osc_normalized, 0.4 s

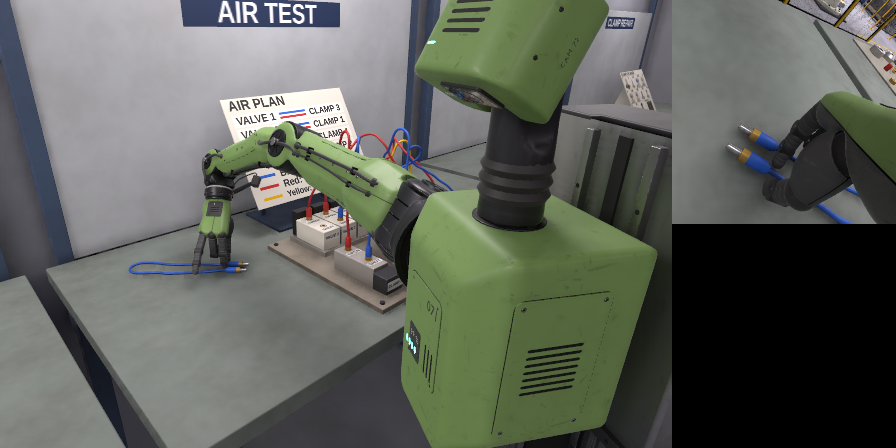R 362 -606 868, 1 -1 -100, 24 97 -1, 0, tips 20 33 125, 21 61 125, 6 33 91, -18 144 97. Base. Camera 300 370 1361, -19 -90 -39, -98 20 0

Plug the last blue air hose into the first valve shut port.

[0.012, -0.005, -0.014, -0.017, -0.011, 0.000, 1.00, 0.000, 0.000, 0.000, 0.000, 0.000, 0.000, 0.000, 0.000, 0.000, 0.000, 0.000, 0.000, 0.000, 0.000, 0.000]
